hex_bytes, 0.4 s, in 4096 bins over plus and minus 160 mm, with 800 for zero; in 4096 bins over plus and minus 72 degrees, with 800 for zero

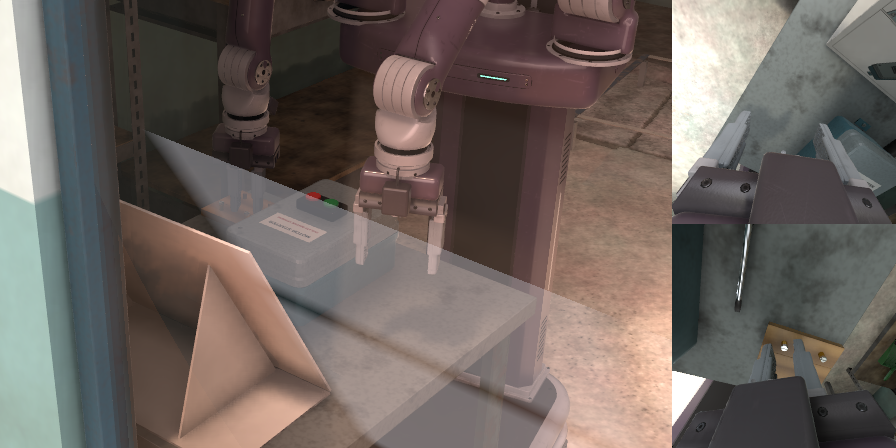R -121 784 1567, 0 100 0, -99 0 15, 24. L 93 679 1218, 0 100 0, -97 0 23, 80. Base. Camera 827, 1 46 89, 100 -2 0

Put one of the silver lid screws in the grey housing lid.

8027FA859800800800BD880080080080080080026F800800800
